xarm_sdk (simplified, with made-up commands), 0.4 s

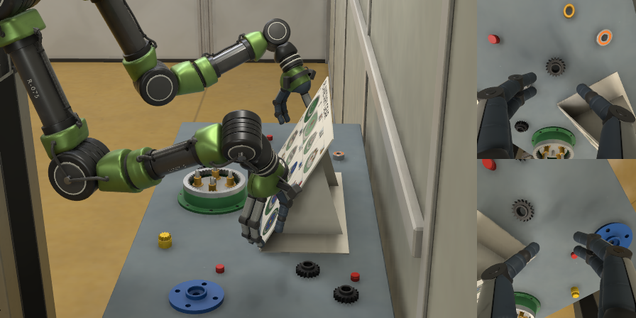R 568 -218 109, -1 0 -100, -56 -83 0, 50, tips 0 -34 146, 12 33 147, -12 33 147. L 560 409 108, 0 0 -100, 82 -58 0, 59, tips 0 39 146, 12 -37 147, -12 -37 146. Base. Camera 748 -1570 852, -16 91 -39, 99 16 -2
right.set_servo_cartesian([567.6, -217.6, 108.6, 180.0, 0.4, -33.8])
right.set_gripper_position(339)
right.move_thumb(0.0, -34.3, 145.6)
right.move_index(11.5, 33.0, 147.2)
right.move_middle(-11.5, 33.1, 146.9)
left.set_servo_cartesian([560.0, 409.0, 108.0, -179.9, 0.2, 54.8])
left.set_gripper_position(399)
left.move_thumb(0.0, 39.1, 145.5)
left.move_index(11.5, -37.2, 146.9)
left.move_middle(-11.5, -37.2, 146.3)
base.move(0.0, 0.0, 0.0)

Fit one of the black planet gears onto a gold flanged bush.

right.set_servo_cartesian([658.0, -243.4, 104.0, 180.1, 0.1, -40.3])
right.set_gripper_position(373)
right.move_thumb(0.0, -36.4, 145.6)
right.move_index(11.5, 35.1, 147.2)
right.move_middle(-11.5, 35.3, 146.9)
left.set_servo_cartesian([559.8, 409.2, 108.0, -179.9, 0.2, 54.8])
left.set_gripper_position(404)
left.move_thumb(0.0, 39.5, 145.5)
left.move_index(11.5, -36.8, 146.9)
left.move_middle(-11.5, -36.9, 146.4)
base.move(0.1, 0.1, 0.0)
